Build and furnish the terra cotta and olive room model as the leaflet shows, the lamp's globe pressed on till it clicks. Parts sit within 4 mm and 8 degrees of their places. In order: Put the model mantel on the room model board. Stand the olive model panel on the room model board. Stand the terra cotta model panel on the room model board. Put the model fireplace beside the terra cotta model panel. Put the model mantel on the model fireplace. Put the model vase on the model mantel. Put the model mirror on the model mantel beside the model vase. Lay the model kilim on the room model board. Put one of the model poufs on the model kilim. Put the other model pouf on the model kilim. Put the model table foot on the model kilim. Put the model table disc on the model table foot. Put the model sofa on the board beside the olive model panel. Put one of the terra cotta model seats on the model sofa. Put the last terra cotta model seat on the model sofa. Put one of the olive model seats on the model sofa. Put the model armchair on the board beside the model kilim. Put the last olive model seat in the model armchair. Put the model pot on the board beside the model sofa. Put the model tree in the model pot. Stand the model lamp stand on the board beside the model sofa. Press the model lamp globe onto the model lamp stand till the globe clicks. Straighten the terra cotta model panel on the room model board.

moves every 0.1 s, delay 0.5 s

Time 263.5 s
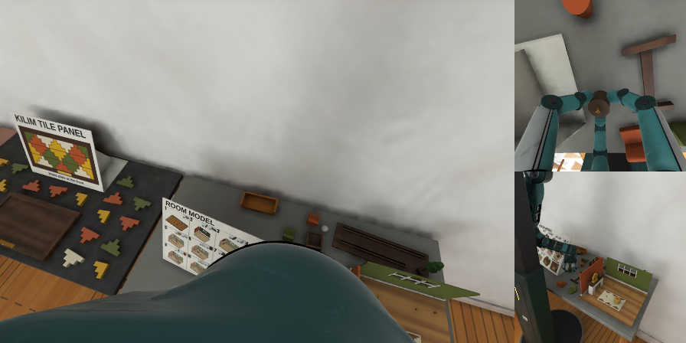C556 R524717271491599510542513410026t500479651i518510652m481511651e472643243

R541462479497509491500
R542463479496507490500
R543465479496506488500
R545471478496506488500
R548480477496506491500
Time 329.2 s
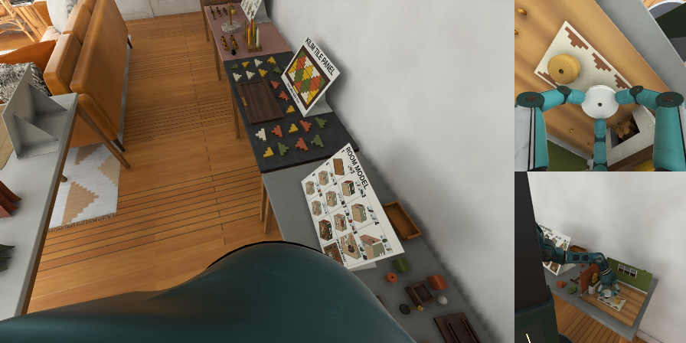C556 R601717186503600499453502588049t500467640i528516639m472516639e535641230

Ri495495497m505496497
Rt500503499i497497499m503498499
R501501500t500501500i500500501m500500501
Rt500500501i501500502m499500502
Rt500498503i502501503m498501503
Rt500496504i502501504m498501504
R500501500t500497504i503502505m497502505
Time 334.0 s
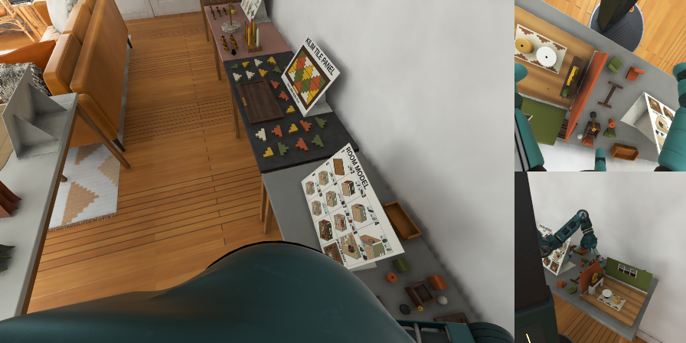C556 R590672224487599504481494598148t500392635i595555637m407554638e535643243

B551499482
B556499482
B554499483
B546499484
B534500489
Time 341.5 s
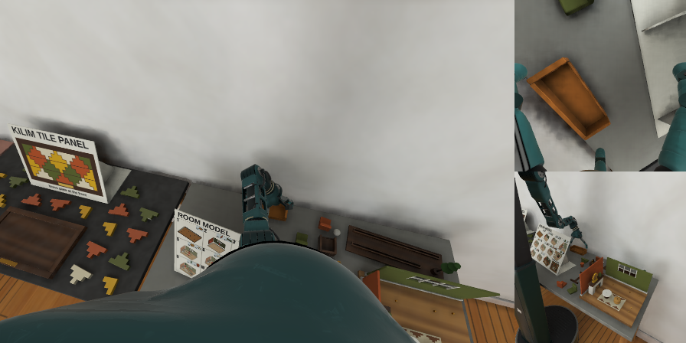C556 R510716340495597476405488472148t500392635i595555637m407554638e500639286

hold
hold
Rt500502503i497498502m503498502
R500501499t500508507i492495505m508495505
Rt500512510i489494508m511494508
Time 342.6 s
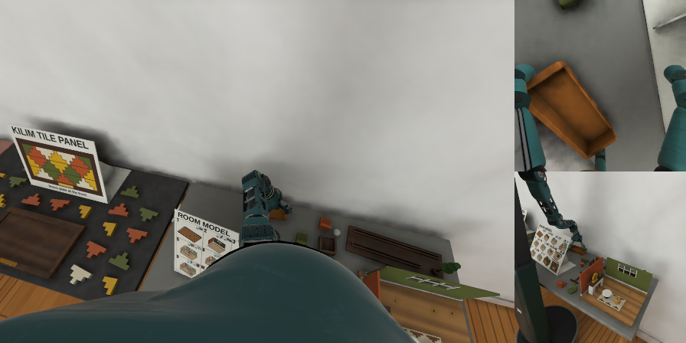C556 R511722340495597476405489472148t500398642i585549644m412551642e500637288

Rt500524510i471483507m528484513
R499498500i478488504m528484513
R499495500
R500489500t500520508i497498501m525486513
R501486500t500516506i505503500m521488511
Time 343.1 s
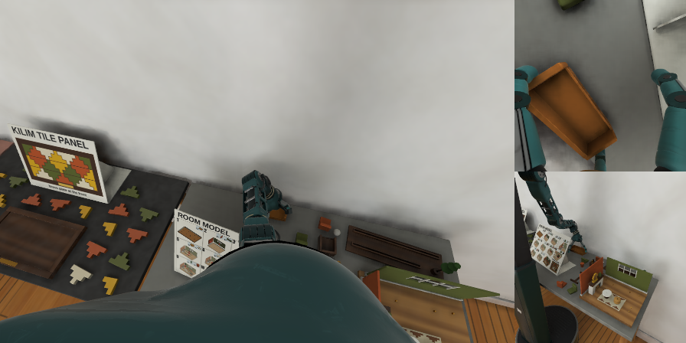C556 R511722340495597476405489472148t500402643i568539652m411551641e500637288

R501490500t500511505i512507499m517491510
Rt500507503i517510497m512494508
Rt500504502i518510495m509496505
Rt499503502i516509495m507497505
Rt499502501i513507495m505498503
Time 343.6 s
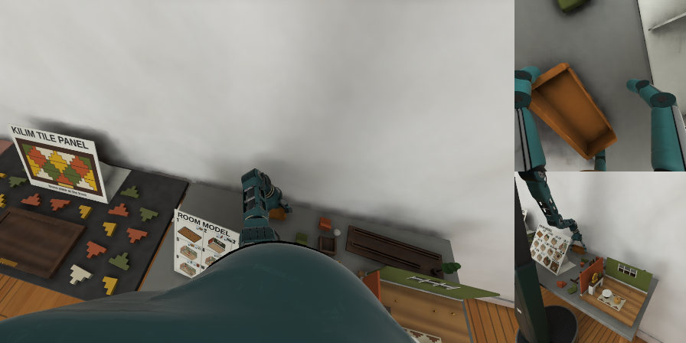C556 R511719340495597476405488472148t500403644i549528656m410552640e500639286

Rt499503502m504499503
R500499499t499508503i498499500m510496506
R500498499t500521510i481489507m520488510
R500498499t500522510i478487508m522487510
R500498499i482490506m519489508
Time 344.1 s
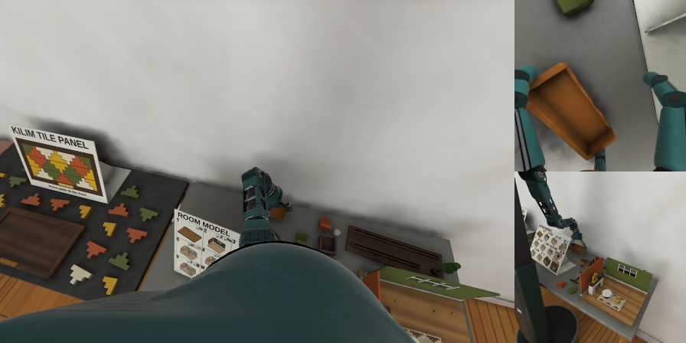C556 R511718340495597476405488472148t500400643i572542651m410552641e500639286

R499498498t500515505i489494503m516491506
R499496499
R500496500
R500497500i498499500
hold
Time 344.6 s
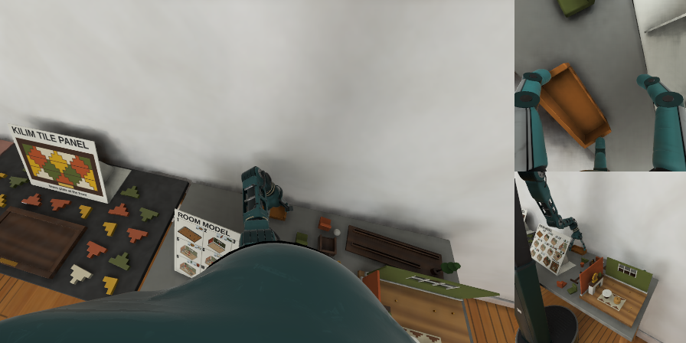C556 R511716340496597476405489472144t500413650i556532657m422545648e500639286

hold
hold
R500499497t500512503i502501500m515491505
R499499494t500511503i503502500m514492505
R498499490i504502500m513492505
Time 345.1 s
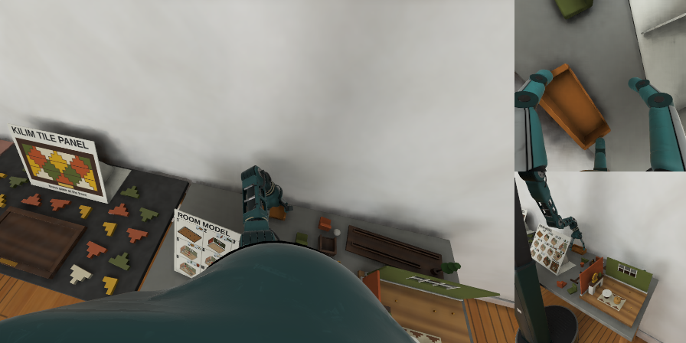C556 R511715340495597476405488472139t500415651i550529658m421545648e500639285

R497499489t500510503
R497500489t500511503
R498501491i499499500m515491506
R499502493t500513504i497499500m516491506
R500503497m517490506
R500504499
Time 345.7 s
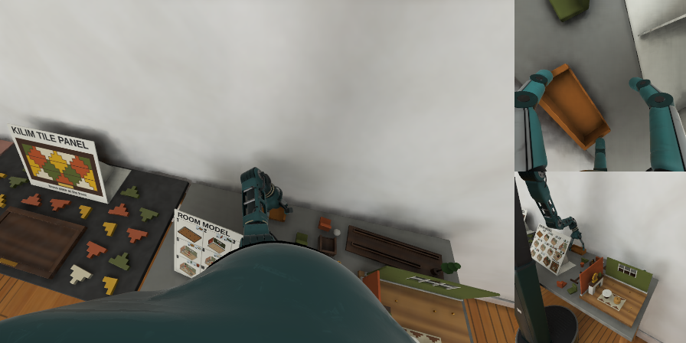C556 R510715336495597476405488472141t500415651i552530658m421545648e500641281

R500504500m516491506
R500503499m517490506
hold
hold
R500504500t500512504m516491506
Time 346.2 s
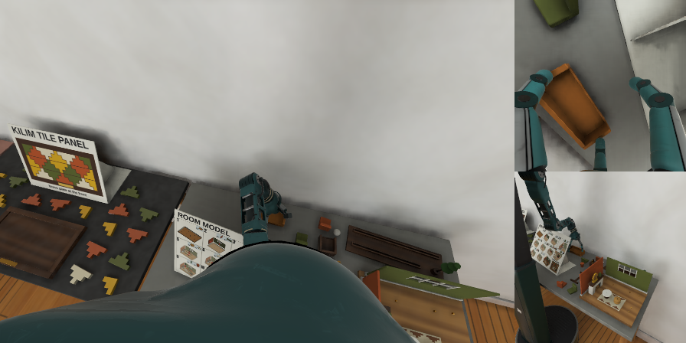C556 R509716333495597476405488472140t500415651i551529658m421545648e500643278

Rt500505502i510506498m509495504
Rt500492495i527515490m498501498
R500502500t500484489i536521483m490506493
R500497500i530517484m488507492
R500490500t500486491m488507492
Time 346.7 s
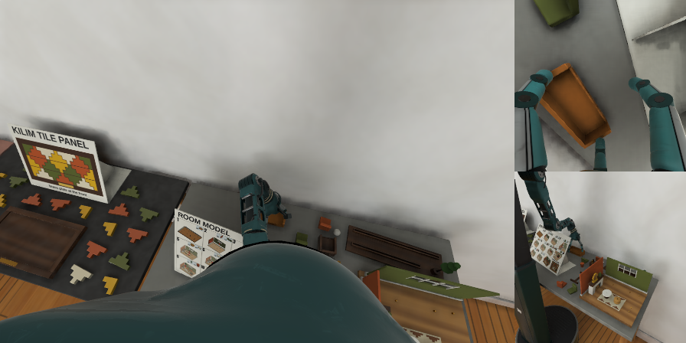C556 R509716333496597477405489472140t500415651i551529658m421545648e500643278

R500484499t500495497i507504495m495503497
R499482499m499500499
R499488499
R500496500m501499501
hold
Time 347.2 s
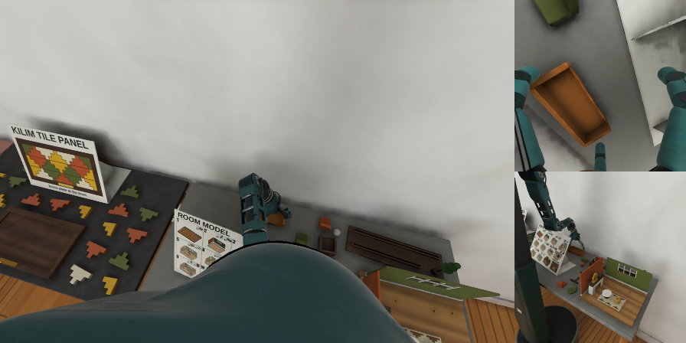C556 R509715333495597476405489472148t500398641i587551642m411551641e500643277

hold
R500491500501504500500t500504503i497499502m503499502
R500482497503509500500t500509507i493496506m507496506
R500481490504513500500t500512509i490494508m510494507
R500485483505516501500t500511508i490494508m509495507
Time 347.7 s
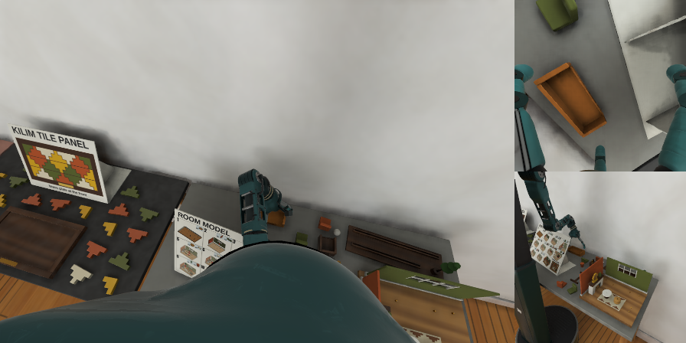C556 R509710333495597476405488472148t500396640i590552640m410552640e500643276

R499490480506519500500t500511507i488493508m511494508
R499494480506521499500t500510504i489494505m510494506
R500497490505521499500t500509502i489494503m512493504
R502498503505520499500t500507500i491495501m512493501
R502500513506520498500i490494500m510494500
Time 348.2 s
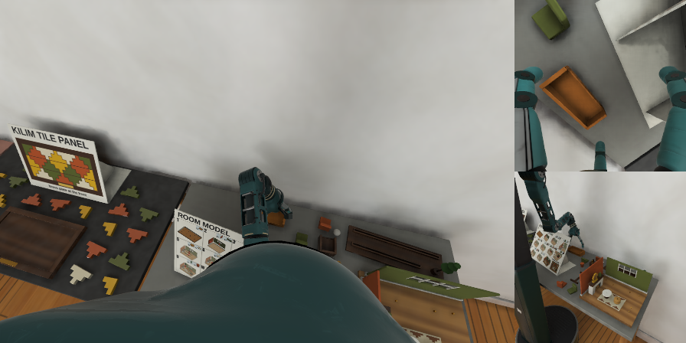C556 R509702329491598484401489489148t500408649i581547647m419547647e501645271

R503502518506520498500t500503500i490494500m510495500
R503502521508520498500t500505500i490494500m510494500
R502502522509519497500t500510500i496497500m504498500
R502504522508519497500t500510500i496498500m504498500
R502507521506519497500t500510500m502499500
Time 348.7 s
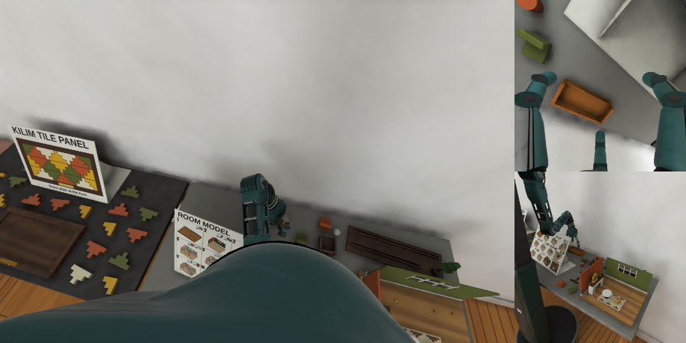C556 R509701327490600499404491527135t500421652i565537653m436537653e501646267

R502513516502518497500t500498500i496498500m503498500
R501519510498516497500t500503501i489493500m511494500
R500523504498510498500t500501500i499500500m501500500
R500522500t500504500i499499500m501499500
R500514498t500503499i505503500m495503500
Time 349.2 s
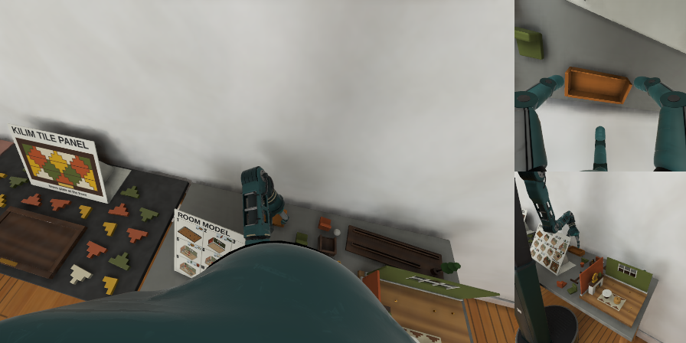C556 R511703339498599516420489559113t500433653i555532652m445532653e501644275

hold
hold
hold
R498510500
R497520500499499500500
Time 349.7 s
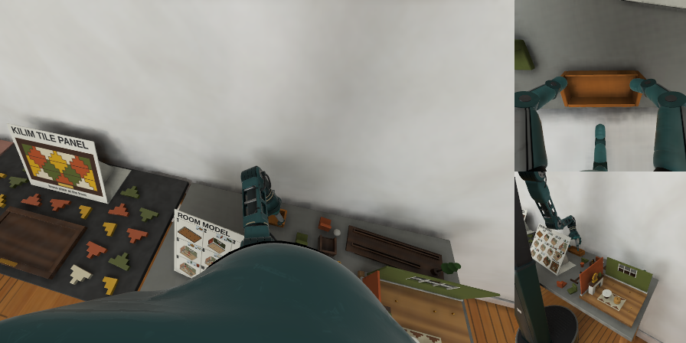C556 R511713341504599513430493571105t500436653i551530653m448530653e501641281

R498523500
R500522500
R501519501
R501515501
R500508501
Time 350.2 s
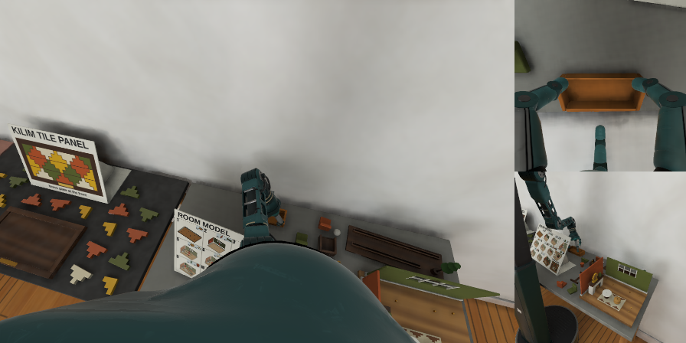C556 R510718341503599513429493570108t500438652i554531653m446531653e500640283

hold
hold
R500500500t500505500i498499500m502499500
R500501500t500511500i493496500m507496500
Rt500513500i490494500m510494500
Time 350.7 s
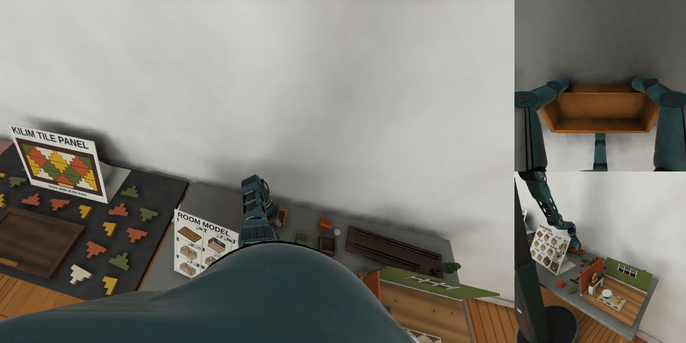C556 R511727341503599513429493570108t500438652i554531652m446531653e500638288

R500500500i489494500m510494500
Rt500493500i489494500m510494500
Rt500496500i495497500m507496499
Rt500508499i485492498m518489497
Rt500521498i473484494m529483493
Rt500522497i471483492m531482492
hold
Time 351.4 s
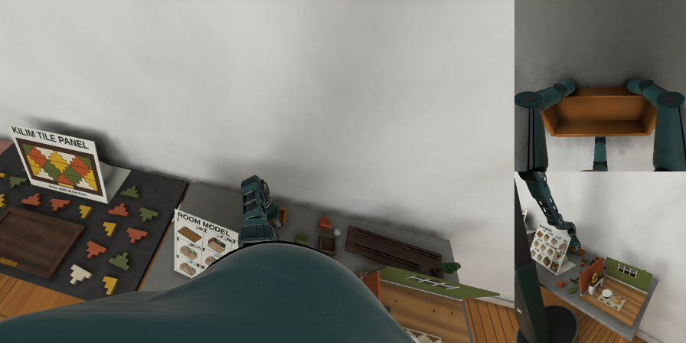C556 R510727341503599513429493570090t500449652i546527652m452527653e500638288

R500496500i478487493
R500492500t500511498i481489494m533481492
R500489500t500509498i483490495m532482493
R500487500t500507499i485491496m530483494
R500490500t500506499i486492496m529483494
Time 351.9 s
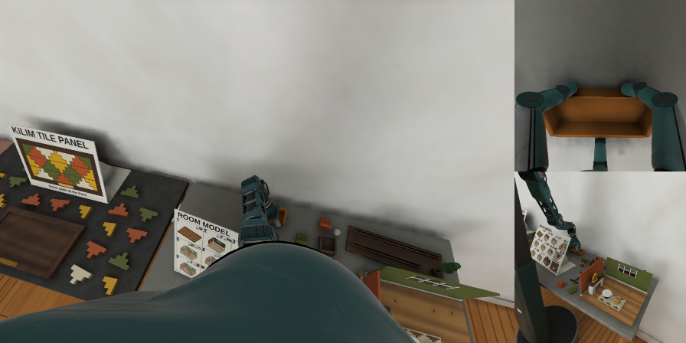C556 R510727341503599513429493570079t500455652i537521651m451528652e500638288

Ri487492497m528484495
Rt500506499
Rm527484495
R500498500t500505499i487493497
R500490500
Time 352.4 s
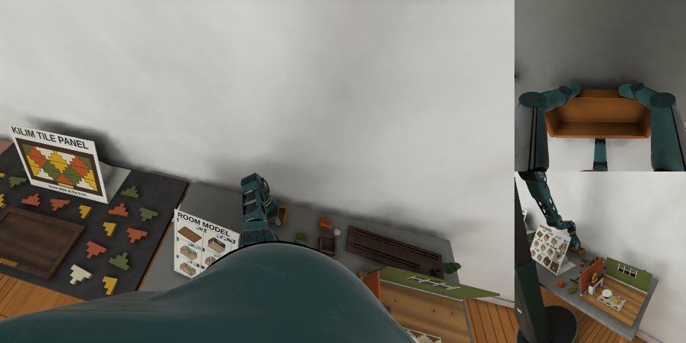C556 R510722342503599513429493570078t500456652i536521651m451528652e500639285

R501480499
R505471497500498498500
R509466495501495497500t500506499
R515462491504491496500
R522458488506488495500
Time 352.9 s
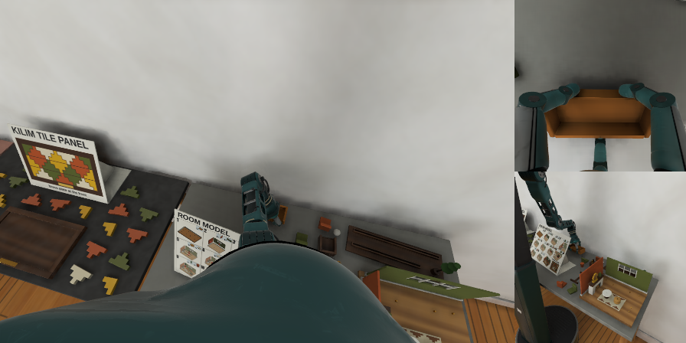C556 R510721341503599513429493570079t500455652i536521651m451528652e500640284

R527454486505486493500
R530452486503485492500
R530451487501485491500
R531450488500487492500
R530450488500489493500
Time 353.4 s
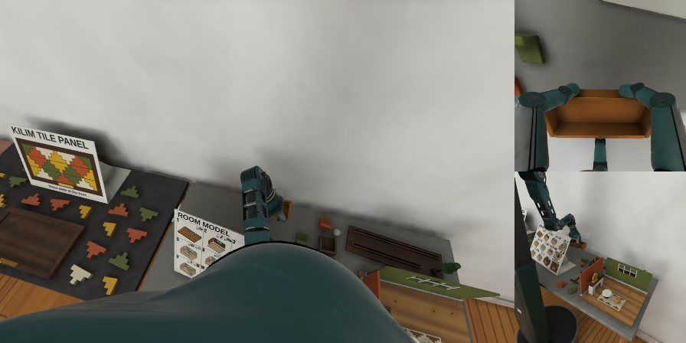C556 R516703338507598517422494562079t500455652i536521651m451528652e502645272

R529451487500490494500
R526453487501491495500
R524455488502491496500
R521460489502492496500
R519466490502494497500
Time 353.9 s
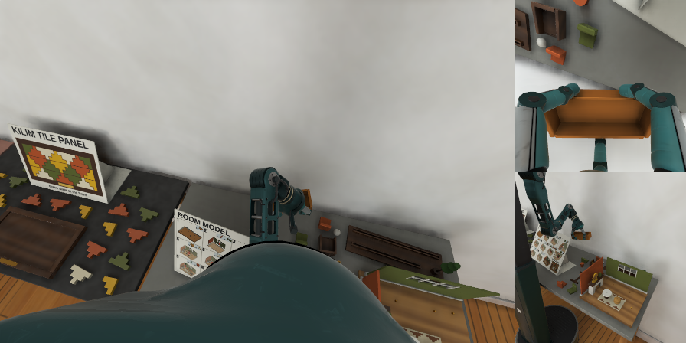C556 R532676331514596524408504540079t500455652i536521651m451528652e504647264

R511480494501497498500
hold
hold
hold
hold
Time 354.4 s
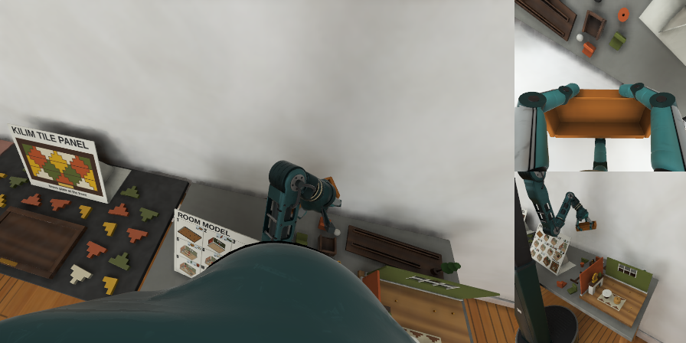C556 R545652325517594529404510524079t500455652i536521651m451528652e508646267

hold
B499500503
B497500511
R500499500 B493500524
B489500537
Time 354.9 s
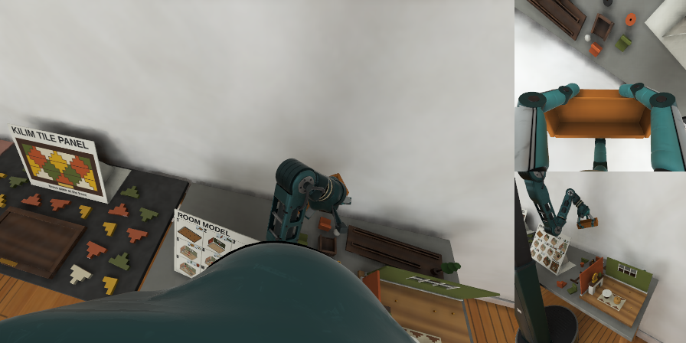C556 R547649324518594529403511523079t500455652i536521651m451528652e508646268

R498498499 B486499548
B483499557
B480499564
B479499570
R500500499 B478498575
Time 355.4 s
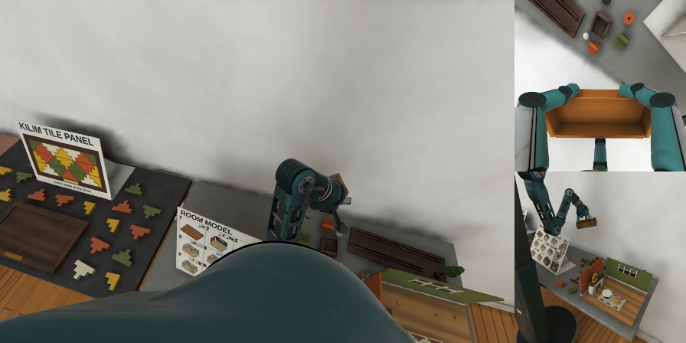C556 R547649324518594529403511523079t500455652i536521651m451528652e507646267

B477498577
B477498575
B478498572
B479499567
B481499561
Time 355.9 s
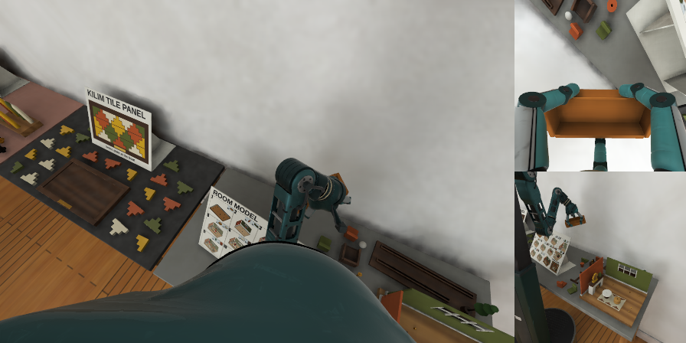C556 R547649324518594529403511523079t500455652i536521651m451528652e507646267

B484499554
B487499545
B490499532
B494500520
R501500500 B498500509
